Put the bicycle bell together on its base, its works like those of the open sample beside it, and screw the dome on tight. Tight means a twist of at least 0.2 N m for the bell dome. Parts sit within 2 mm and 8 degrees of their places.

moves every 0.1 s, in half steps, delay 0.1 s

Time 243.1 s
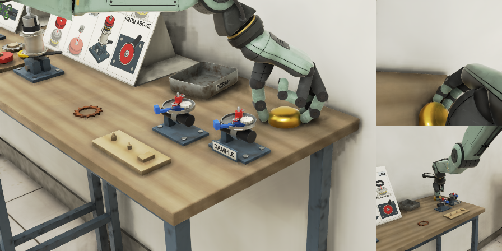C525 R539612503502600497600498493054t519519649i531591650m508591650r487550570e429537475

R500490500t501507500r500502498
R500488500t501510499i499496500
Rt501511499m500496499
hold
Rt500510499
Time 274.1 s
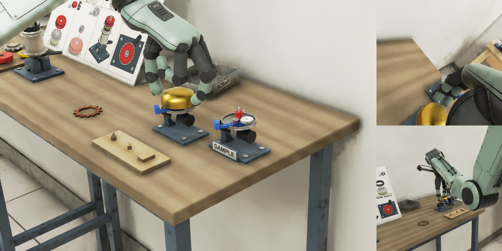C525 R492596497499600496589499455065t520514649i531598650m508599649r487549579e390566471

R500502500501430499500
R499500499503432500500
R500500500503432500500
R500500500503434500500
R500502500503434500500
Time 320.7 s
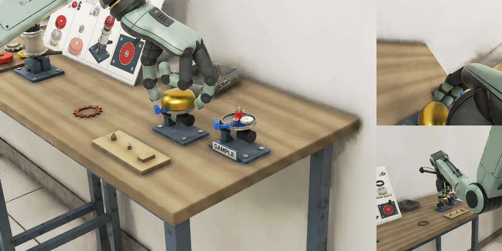C525 R492598497500600497594498465065t520514649i531599649m508598650r487548580e387568468

Rt500510500i500490500m500490500
Rt500502500i500499500m500499500
Rt500508499i499498500m500498499r500500498
Rt501515498i499495500m500495498r500500496
Rt501517497i499493499m500493498
Rt501518497i499491499m500490498r500500496
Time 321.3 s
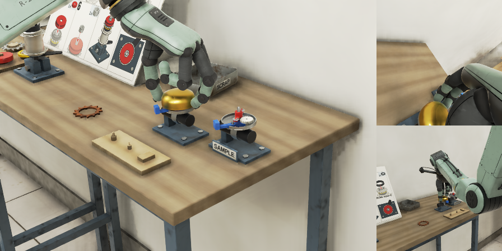C525 R492598497500600497593499465054t520520649i531593650m508593650r487548577e387568468

R501500499500504500500i499490499r500500497
R501500499500510500500r500500497
R500500500500518500500t501518497i499491499r500501497
R500500500500524500500
R499500499500526500500i499492499r500501497
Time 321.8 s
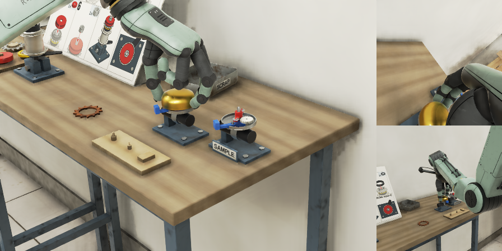C525 R492598497500600497591498458053t518520648i531591650m508593650r487549572e388567469

R499500499500528500500
R499500499499530501500t505518498r500501497
R499500499499530501500
R499500499500530500500
R499500499500530500500t507518498r500502499
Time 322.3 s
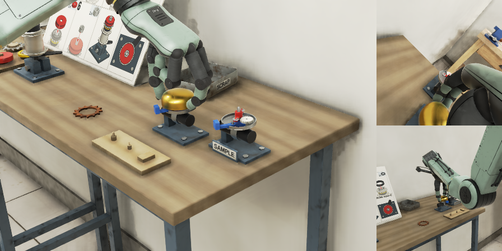C525 R492598497500600497577498436052t516520648i532591650m509593650r487550568e392565473

R499500499499530501500
R499500499499526501500t509518497
R500500500500520500500
R500500500500516500500t511518497i497491498m499491498
hold
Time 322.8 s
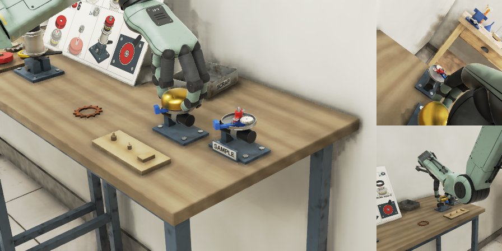C525 R493598497499600497560498420052t515521648i532591650m509592650r487552567e396562476

Rt512519498
hold
Rt513519497
Rt510514498i498493499m499493498
Rt503505500i500497500m500498500
Rt499500500i501500500m500501500
Rt499500500
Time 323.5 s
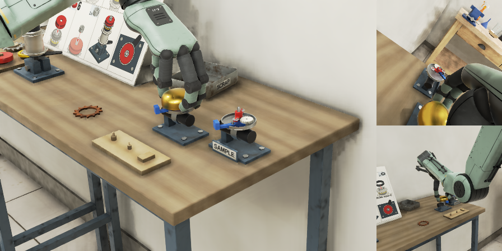C525 R492598496499600497558498418053t516520649i532592650m508592650r487552567e397562477

Rt500499500i500501500m500501500
Rm500501500
Rt501497500i499503500m500503500
Rt502493500i499507500m500507500r500498504
Rt503491500i499509500m500509500r500498506
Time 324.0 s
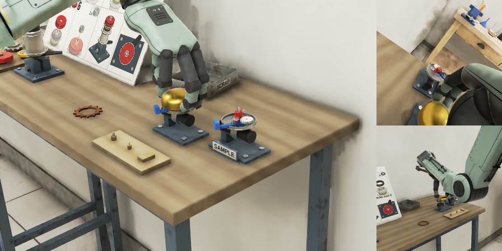C525 R493598497499600497557498418057t515518649i532594650m508594650r487552567e397561477

Rt503493500r500499506
Rr500499507
Rr500499506
Rt501500500r500498505
hold
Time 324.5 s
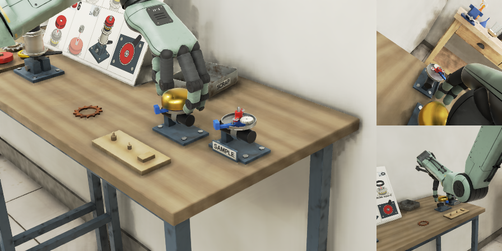C525 R493598497499600497556498417075t519509649i531603650m508603650r487549577e397561477

hold
R500492500
R500482500
R497470500
R496462498t500499500i500501500m500501500
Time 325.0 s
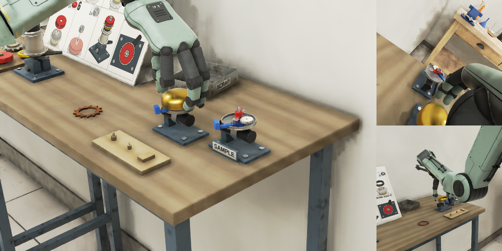C525 R493596497499600497556498417075t519509649i531603650m508603650r487548579e398561477

R492454497
R486448497i500502500m500501500
R479446495500492500500t500497500i500504500m500503500
R473448492499484501500t500498500i500501500m500502500
R464456488499480501500t500496500i500504500m500504500
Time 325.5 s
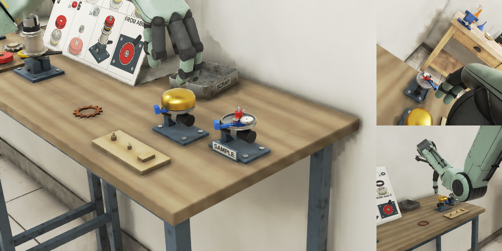C525 R489583496499600497559498419078t519508649i531605650m508605650r487548579e398561478

R457462486501480501500t500498500i500501500m500501500
R451472486501480501500t500496500i500504500m500504500
R448476486499480501500t500498500i499501500m500502500
R445482486499480501500t500496500i499504500m500505500
R442488486499480501500t500498500i500502500m500502500
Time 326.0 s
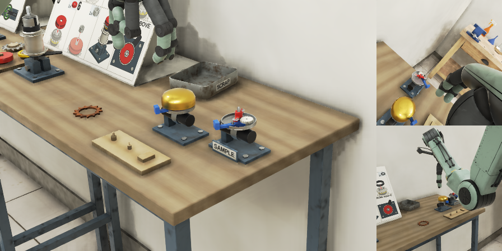C525 R477573492500600497573498432087t519503649i531609650m508609650r487548579e389566473

R444494484499480501500t500496500i500504500m500504500
R447496484501480501500t500498500i500502500m500501500
R454498486501484501500t501495500i500505500m500504500
R462500489499486501500t501498500i500502500m500502500
R472500491499490501500t500496500i500504500m500505500
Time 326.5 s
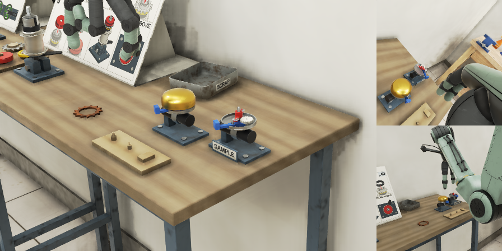C525 R461571488501600497585498447097t519498649i531614650m508614650r487548579e376571466

R480500494501494501500t500495500i500505500m500506500
R490500498
hold
hold
hold
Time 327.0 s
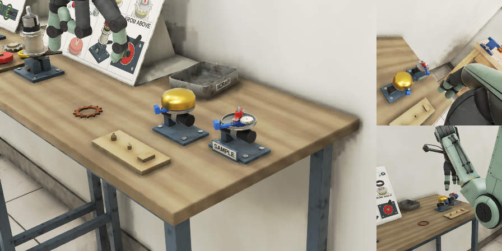C525 R457571487500600497588498452110t519492649i531621650m508621650r487548579e372572464

hold
hold
hold
hold
hold
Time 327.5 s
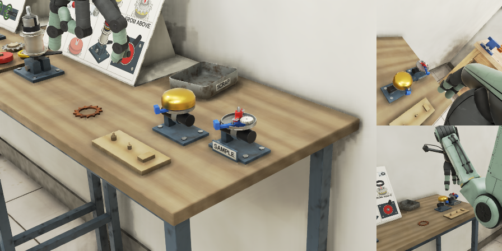C525 R457571487500600497587499452110t519491649i531621650m508621650r487548579e373572464

hold
hold
hold
hold
hold
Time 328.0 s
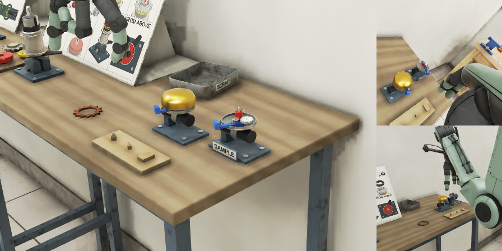C525 R457571487500600497587499452110t519491649i531621650m508621650r487548579e373572464

done
